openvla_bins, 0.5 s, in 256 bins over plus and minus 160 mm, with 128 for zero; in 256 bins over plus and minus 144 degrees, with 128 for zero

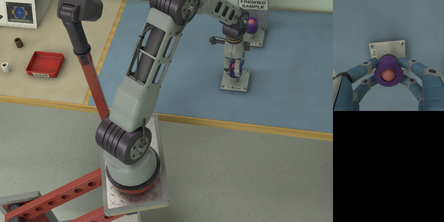R 251 -162 1955, 12 59 80, 28 -79 54, 35, tips 19 -25 146, 18 25 146, -18 26 146, -18 -26 146. Base. Camera 2412, -11 -59 -80

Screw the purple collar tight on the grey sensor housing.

128 128 128 134 159 170 42 128 128 128 128 128 128 128 128 128 128 128 128 128 128 128
